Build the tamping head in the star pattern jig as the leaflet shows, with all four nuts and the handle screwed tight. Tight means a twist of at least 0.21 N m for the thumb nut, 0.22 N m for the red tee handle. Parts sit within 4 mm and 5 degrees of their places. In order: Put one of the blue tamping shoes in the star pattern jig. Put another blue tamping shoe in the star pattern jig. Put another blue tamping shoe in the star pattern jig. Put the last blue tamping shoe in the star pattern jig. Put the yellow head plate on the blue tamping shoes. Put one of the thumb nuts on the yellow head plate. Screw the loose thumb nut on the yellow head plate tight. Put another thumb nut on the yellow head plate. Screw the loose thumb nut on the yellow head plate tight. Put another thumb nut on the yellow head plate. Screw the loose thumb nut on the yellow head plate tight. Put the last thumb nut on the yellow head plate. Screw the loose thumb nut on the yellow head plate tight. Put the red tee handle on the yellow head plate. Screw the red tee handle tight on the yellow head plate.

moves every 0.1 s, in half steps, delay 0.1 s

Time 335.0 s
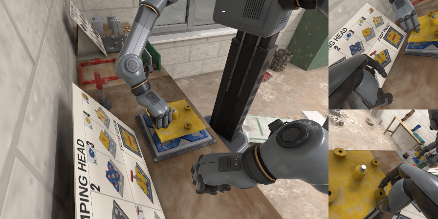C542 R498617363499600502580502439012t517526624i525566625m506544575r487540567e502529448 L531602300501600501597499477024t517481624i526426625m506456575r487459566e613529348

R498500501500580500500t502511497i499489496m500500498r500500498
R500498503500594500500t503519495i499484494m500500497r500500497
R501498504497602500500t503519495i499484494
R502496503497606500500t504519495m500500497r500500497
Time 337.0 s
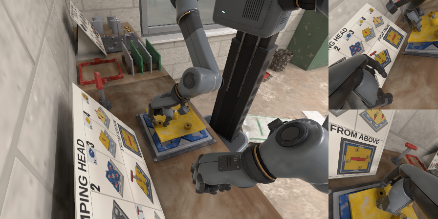C542 R501617363501600499409501543009t516528623i525564625m506545564r486543557e520530436 L531602300501600501597499477024t517481624i526426625m506456575r487459566e613529348

hold
hold
R500500500
hold
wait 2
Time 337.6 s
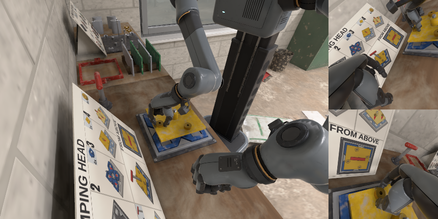C542 R501617363501600499409501542010t517528623i525564625m506545564r486543557e520529436 L531602300501600501597499477024t517481624i526426625m506456575r487459566e613529348

R500500500
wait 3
R500498497500494500500t505515496i499485495
R498498494500482500500t502506498i499494498
R495498494498448501500t500499500i500501500
R493498495498412501500t500499500
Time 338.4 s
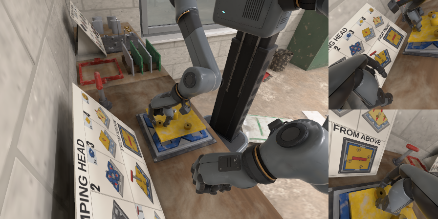C542 R501617363501600499407501537010t517528623i525565625m506545564r486543557e518528436 L531602300501600501597499477024t517481624i526426625m506456575r487459566e613529348

R495498497500398500500t500499500i500502500e432434543
R497500500502396499500t500499500i500502500
R497500502500394497500t500498500i500503500e444454549
R496498501499394498500
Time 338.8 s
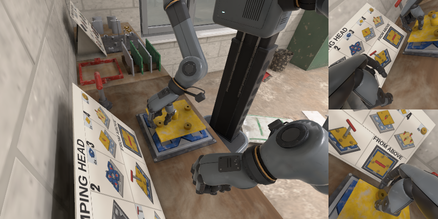C542 R500617362501600500406501466015t517524624i525567625m506545564r486543557e505516444 L531602300501600501597500477024t517481624i526426625m506456575r487459566e613529348

R497500500499394498500t500498500i500502500
R497502500500394497500i500501500e465492540
R497502500500394497500t500500499
R499500498499394498500m500499503r500499503
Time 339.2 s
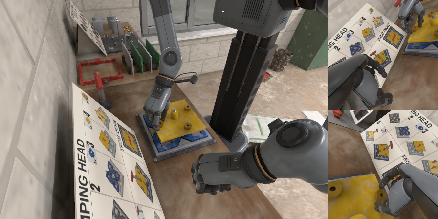C542 R500617363501600501450501413018t517522624i526569625m506545564r486543557e496511454 L531602300501600501597499477024t517481624i526426625m506456575r487459566e613529348

R499500498499394498500i500501500m500500506r500498506
R500498497499394498500t500500501m500500506r500498506e520526474
R503496498499400498500t500500501m500500506r500499506e515556478
R500502500502410499500m500500505r500500504
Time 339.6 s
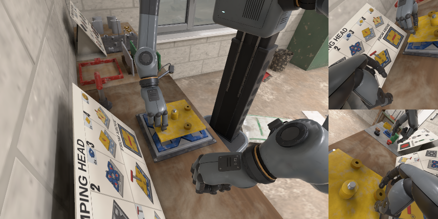C542 R499617363500600501538501407018t517522623i526570625m506544569r487541562e497513452 L531602300501600501597499477024t517481624i526426625m506456575r487459566e613529348

R498502501502436499500m500499504r500500503e525572477
R501498502500470500500m500500503r500500502
hold
Rm500500501
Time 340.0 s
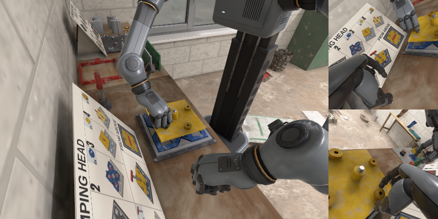C542 R498617363499600501576501435018t517522624i526570625m506544574r487540566e501526448 L531602300501600501597499477024t517481624i526426625m506456575r487459566e613529348

Rt500501500
R500502500502504499500t500506500i499494500
R500500500502506499500i499490500
R500500500500514500500t500505500i500495500e489490512
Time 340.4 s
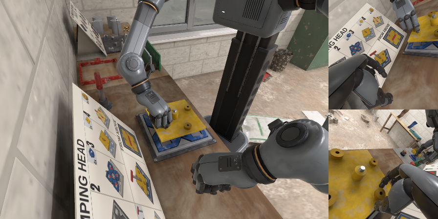C542 R498617363500600502575501434016t517524624i526569625m506544575r487540566e501526448 L531602300501600501597499477024t517481624i526426625m506456575r487459566e613529348

R500500500500526500500t500502499i500499499e479486522
R497500502500548500500t501510497i499493497m500500498r500500499
R497500502498578501500t502514496i499488496m500500497r500500497
R500498503498596501500t502511497i499490497
